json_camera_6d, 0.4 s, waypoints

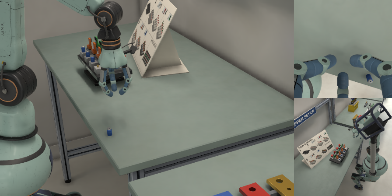R -104 -26 1520, 5 90 44, 25 41 -88, 24, tips 0 -20 147, 17 11 147, -18 10 147. Base. Camera 724, -6 -90 -43
{"arm": {"position": [-0.104, -0.026, 1.520], "rotation": [0.967, -0.155, 0.203, 0.250, 0.413, -0.876], "gripper": 0.024, "thumb": [0.000, -0.020, 0.147], "index": [0.017, 0.011, 0.147], "middle": [-0.018, 0.010, 0.147]}, "base": [0.000, 0.000, 0.000]}

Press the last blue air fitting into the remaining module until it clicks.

{"arm": {"position": [-0.116, 0.047, 1.449], "rotation": [0.965, 0.062, -0.254, -0.255, 0.426, -0.868], "gripper": 0.024, "thumb": [0.000, -0.020, 0.147], "index": [0.018, 0.010, 0.146], "middle": [-0.018, 0.010, 0.147]}, "base": [0.000, 0.000, 0.000]}
